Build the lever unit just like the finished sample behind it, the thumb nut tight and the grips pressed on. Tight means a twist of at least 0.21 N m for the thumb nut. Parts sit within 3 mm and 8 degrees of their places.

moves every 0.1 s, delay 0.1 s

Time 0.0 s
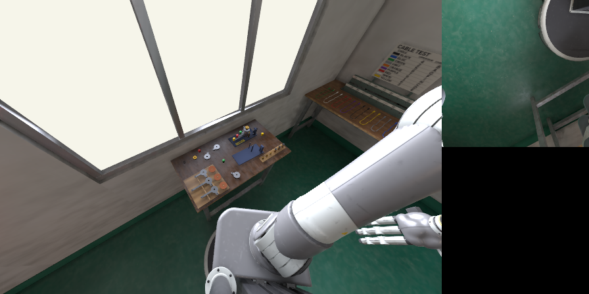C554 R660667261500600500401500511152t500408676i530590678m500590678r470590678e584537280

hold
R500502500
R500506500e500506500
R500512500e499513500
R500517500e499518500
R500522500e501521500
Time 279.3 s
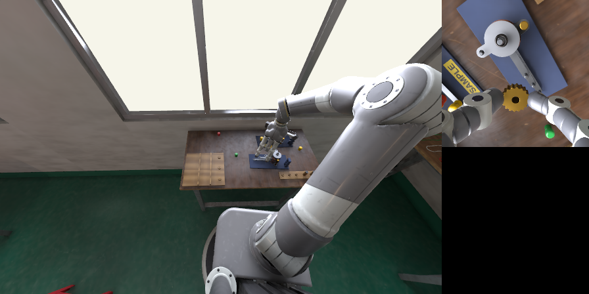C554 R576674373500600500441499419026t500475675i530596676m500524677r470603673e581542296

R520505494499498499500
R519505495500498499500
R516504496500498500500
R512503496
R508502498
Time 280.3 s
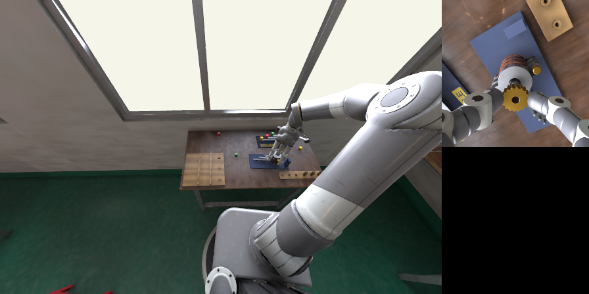C554 R588677369500600499444499417025t500475675i530596676m500524677r470603673e585544295

hold
hold
R500501500
R500502500
R500503500
R500503500
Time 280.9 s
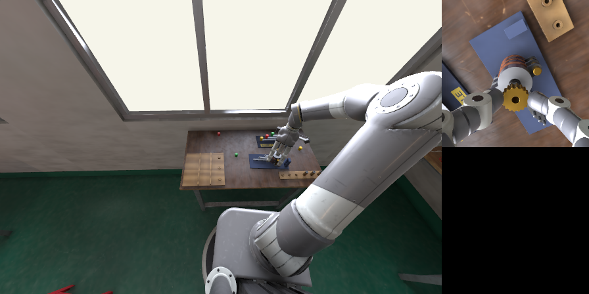C554 R588678369500600499445499417025t500475675i530596676m500524677r470603673e586545295

R500503500
R500502500
R500502500
hold
R500501500
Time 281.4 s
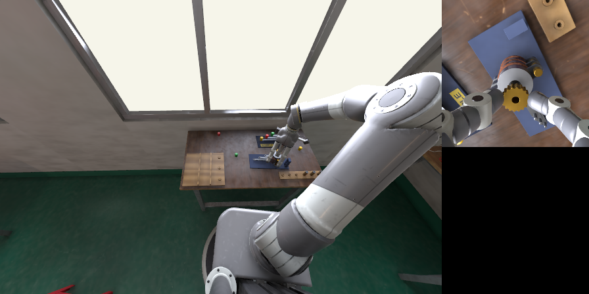C554 R588680369500600499445499417025t500475675i530596676m500524677r470603673e586545296

R500500500
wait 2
R500500500
hold
R500501500
R500502500
R500502500
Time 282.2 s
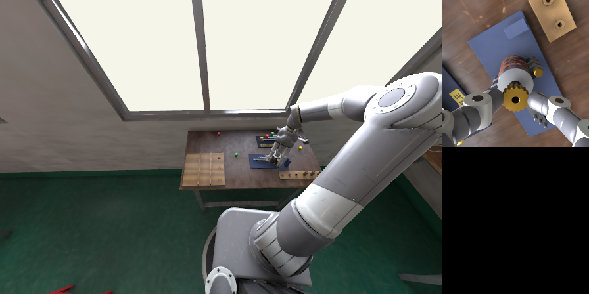C554 R588680369500600499445499417025t500475675i530596676m500524677r470603673e586546296

hold
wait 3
R500501500
R500502500
R500502500
R500502499
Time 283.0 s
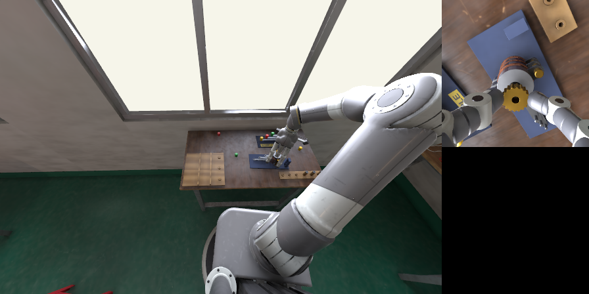C554 R588681369500600499445499417025t500475675i530596676m500524677r470603673e587546297

hold
hold
hold
R500500500
R500501500
hold
R500502500
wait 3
R500502499501505500500
